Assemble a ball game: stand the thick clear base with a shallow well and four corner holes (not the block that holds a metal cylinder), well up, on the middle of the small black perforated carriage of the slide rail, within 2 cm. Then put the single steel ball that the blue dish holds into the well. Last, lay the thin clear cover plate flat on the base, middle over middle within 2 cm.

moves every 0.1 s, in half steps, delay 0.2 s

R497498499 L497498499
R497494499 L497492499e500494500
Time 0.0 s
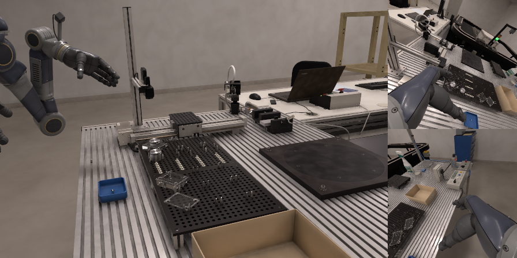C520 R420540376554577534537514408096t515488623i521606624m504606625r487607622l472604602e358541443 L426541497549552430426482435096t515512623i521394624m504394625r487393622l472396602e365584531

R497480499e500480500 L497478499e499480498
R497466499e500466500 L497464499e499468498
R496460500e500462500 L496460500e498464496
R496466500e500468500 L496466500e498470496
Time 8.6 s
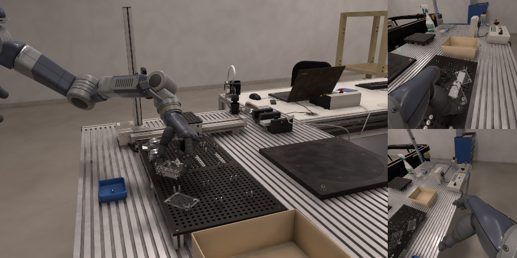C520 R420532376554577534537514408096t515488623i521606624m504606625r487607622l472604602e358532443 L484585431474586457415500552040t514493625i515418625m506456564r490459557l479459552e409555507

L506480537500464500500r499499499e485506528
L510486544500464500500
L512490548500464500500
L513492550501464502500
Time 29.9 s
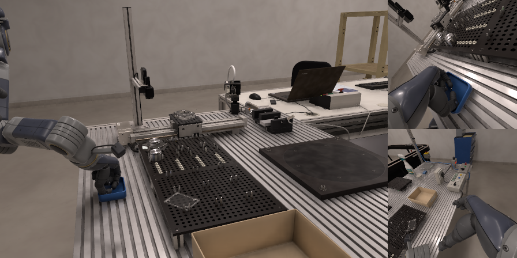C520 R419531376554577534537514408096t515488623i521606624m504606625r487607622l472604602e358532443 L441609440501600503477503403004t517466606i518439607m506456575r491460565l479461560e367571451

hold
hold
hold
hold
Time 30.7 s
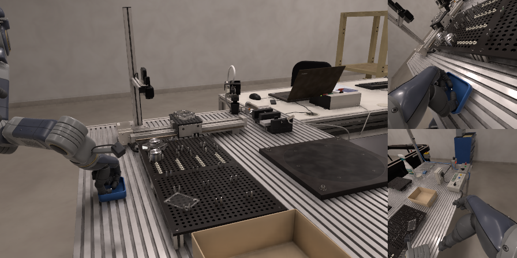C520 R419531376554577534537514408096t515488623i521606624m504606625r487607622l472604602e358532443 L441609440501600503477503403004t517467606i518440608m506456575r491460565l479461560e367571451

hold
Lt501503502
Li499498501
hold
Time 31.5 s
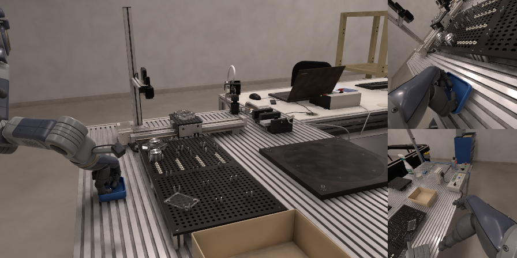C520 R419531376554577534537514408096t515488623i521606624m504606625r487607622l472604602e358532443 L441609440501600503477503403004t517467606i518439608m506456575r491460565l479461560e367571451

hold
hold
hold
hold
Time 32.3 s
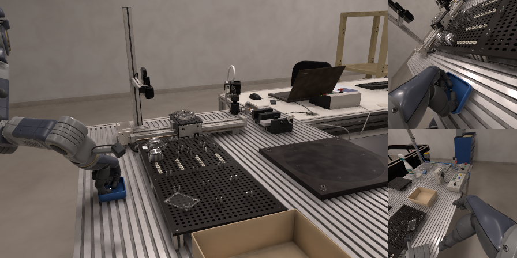C520 R419531376554577534537514408096t515488623i521606624m504606625r487607622l472604602e358532443 L441609440501600503477503403004t517467606i518439608m506456575r491460565l479461560e367571451

hold
hold
Lt500502501
hold
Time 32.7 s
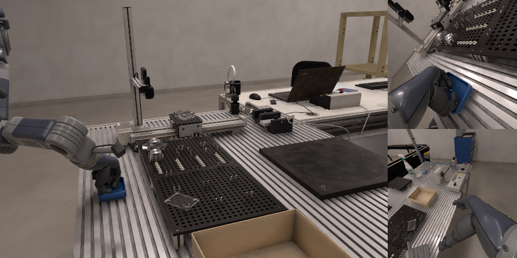C520 R419531376554577534537514408096t515488623i521606624m504606625r487607622l472604602e358532443 L441609440501600503477503403005t518468606i518439608m506456575r491460565l479461560e367571451

hold
Lt500501500
Li499498501
hold
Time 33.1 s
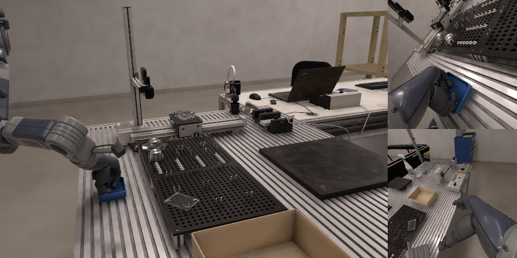C520 R419531376554577534537514408096t515488623i521606624m504606625r487607622l472604602e358532443 L441609440501600503477503403005t518468606i518439608m506456575r491460565l479461560e367571451

Lt500500499
Lt500501500i500499501
L496504502t500498500i500502500m500500499l500500499
L496502502t500496499i501505498m501500497r500500497l501500497
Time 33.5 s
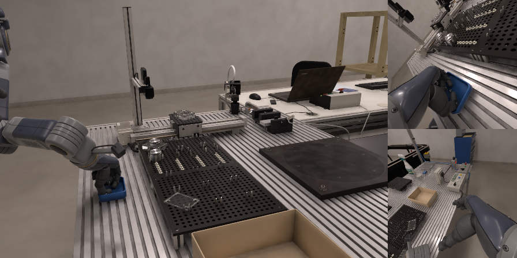C520 R419531376554577534537514408096t515488623i521606624m504606625r487607622l472604602e358532443 L441609440501600503477503403006t518468606i518439607m506456575r491460565l479461560e367571451

L496498502t500495499
L498494501m500500497
L498490501t499502502i499496502m500500502r499500502l500500502
L498488501l500500502
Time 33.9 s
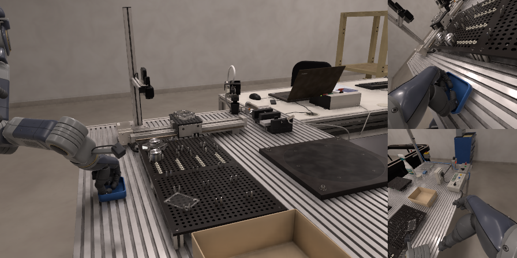C520 R420532376554577534537514408096t515488623i521606624m504606625r487607622l472604602e358532443 L441609440501600503477503403000t518465605i519443606m507456572r491460563l479461557e366571451

L497486499
L497480499r500500502l500500501
L498476501t500501500r500500501
L498476501
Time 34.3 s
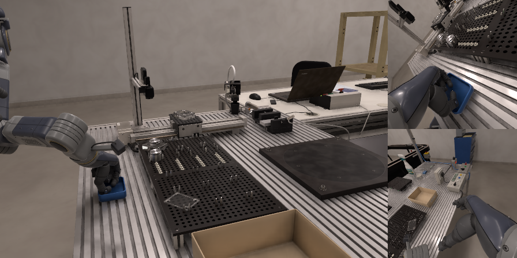C520 R420531376554577534537514408096t515488623i521606624m504606625r487607622l472604602e358532443 L441607440500600503477503403004t517466607i518439608m507456574r490460565l479461559e367570450

L498480501
L498484501
L498490501
hold
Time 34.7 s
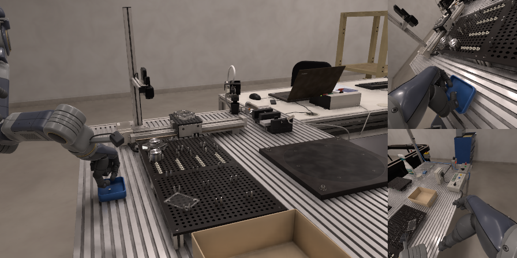C520 R420531376554577534537514408096t515488623i521606624m504606625r487607622l472604602e358532443 L441602440501600503477503403004t517467606i518439608m507456574r490460566l479461559e367570450

hold
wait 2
L497486499498512501500
L497476499494528501500
L498482501496544500500
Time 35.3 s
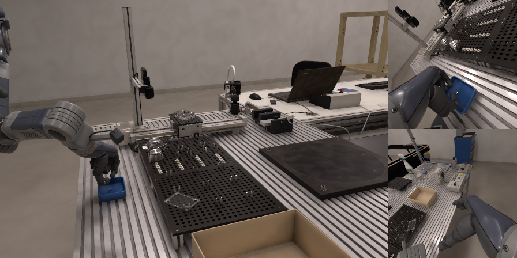C520 R420531376554577534537514408096t515488623i521606624m504606625r487607622l472604602e358532443 L441601440501600503477503403005t517467606i518439608m507456574r490460566l479461559e367569449

L498494501500558500500
L498498501500562500500e471530538
L498498501500562500500
L498500501500562500500
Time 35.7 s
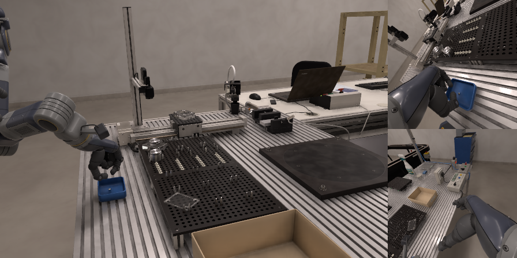C520 R420531376554577534537514408096t515488623i521606624m504606625r487607622l472604602e358532443 L441598440500600500442500419005t517467606i518439608m507456574r490460566l479461559e361576457

L498500501500562500500
L498500501500562500500
L498498501500562500500
L497498499498562501500
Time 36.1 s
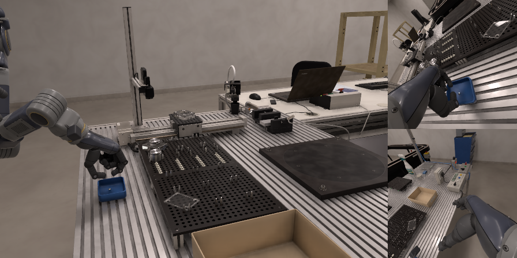C520 R420531376554577534537514408096t515488623i521606624m504606625r487607622l472604602e358532443 L441598440500600500414500449005t517467606i518439608m507456574r490460566l479461559e358581465

L497500499498562501500
L498500501499560498500
L498498501499560498500
L498498501500562500500
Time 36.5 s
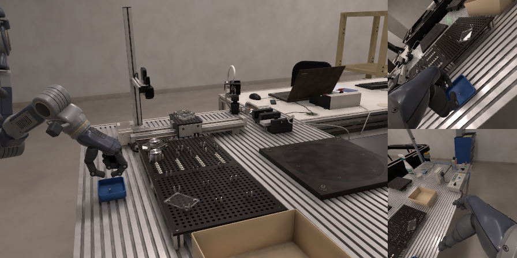C520 R420531376554577534537514408096t515488623i521606624m504606625r487607622l472604602e358532443 L441598440499600500400499495005t517467606i518439608m507456574r490460566l479461559e355584474

L498500501500562500500
L498500501500562500500
L498498501500562500500
L497498499498564501500
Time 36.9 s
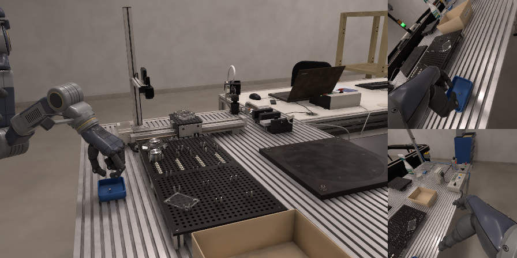C520 R420531376554577534537514408096t515488623i521606624m504606625r487607622l472604602e358532443 L441598440500600500412500547005t517467606i518439608m507456574r490460566l479461559e357585478

L497500499498564501500
L498498501500562500500
L498498501500562500500e544484477
L497498499500562500500
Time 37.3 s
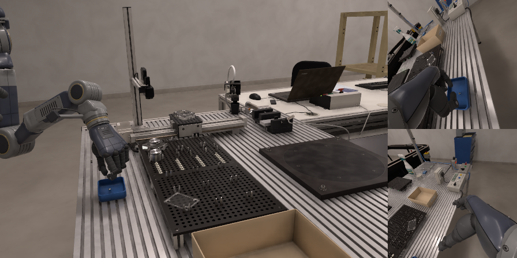C520 R420531376554577534537514408096t515488623i521606624m504606625r487607622l472604602e358532443 L441598440500600500439500579005t517467606i518439608m507456574r490460566l479461559e362584476

L497498499500562500500
L498498501500562500500
L498498501500560500500
L498498501496548500500
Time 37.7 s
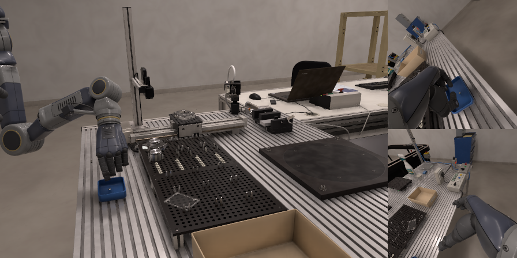C520 R420531376554577534537514408096t515488623i521606624m504606625r487607622l472604602e358532443 L441598440500600500483500599005t517467606i518439608m507456574r490460566l479461559e372580472

L498498501494534501500
L497498499496518500500
L497500499500506500500
hold
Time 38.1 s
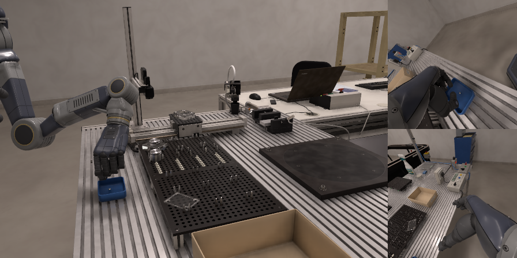C520 R420531376554577534537514408096t515488623i521606624m504606625r487607622l472604602e358532443 L441598440499600497520503598005t517467606i518439608m507456574r490460566l479461559e381576472

L497498499
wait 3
L496500497
hold
L497498499
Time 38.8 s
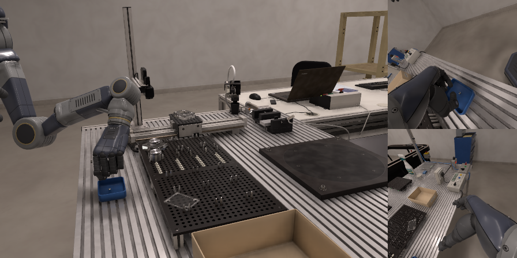C520 R420531376554577534537514408096t515488623i521606624m504606625r487607622l472604602e358532443 L441598440499600497523503597005t517467606i518439608m507456574r490460566l479461559e381576472

hold
hold
L499508498500502500500
L501518497500506500500
L501522497
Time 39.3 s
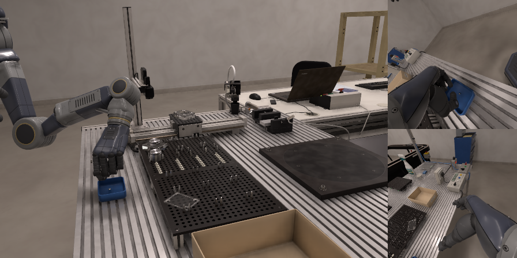C520 R420531376554577534537514408096t515488623i521606624m504606625r487607622l472604602e358532443 L441598440499600497523503597005t517467606i518439608m507456574r490460566l479461559e381576472

L499522498
L497522499
L497520499
L498516501
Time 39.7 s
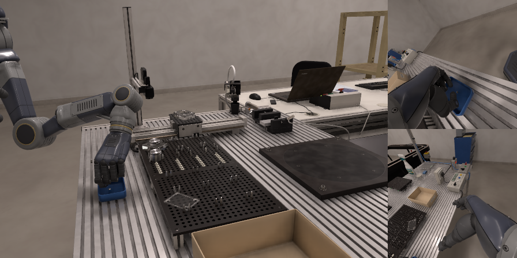C520 R420531376554577534537514408096t515488623i521606624m504606625r487607622l472604602e358532443 L441603439499600498525503597005t517467606i518439608m507456574r490460566l479461559e381576472

L498510501
L497508499
L497506499
L497504499
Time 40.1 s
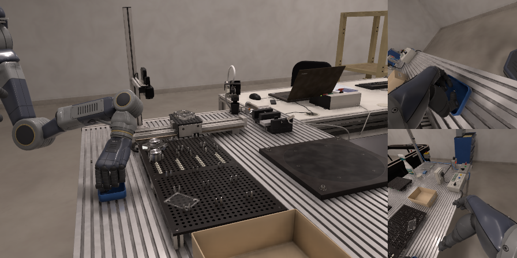C520 R420531376554577534537514408096t515488623i521606624m504606625r487607622l472604602e358532443 L441607439499600498525503597005t517467606i518439608m507456574r490460566l479461559e380577473

L497504499
L497504499
L498504501
hold
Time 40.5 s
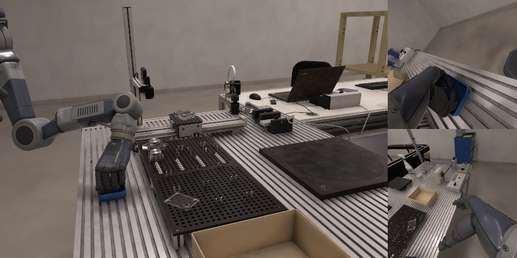C520 R420531376554577534537514408096t515488623i521606624m504606625r487607622l472604602e358532443 L441608439499600498525503597005t517467606i518439608m507456574r490460566l479461559e380577473

hold
L497498499
hold
Lt500496500i500504500
L497500499t501495500i501505500
L497504499i501505500
Lt500498500i501505500
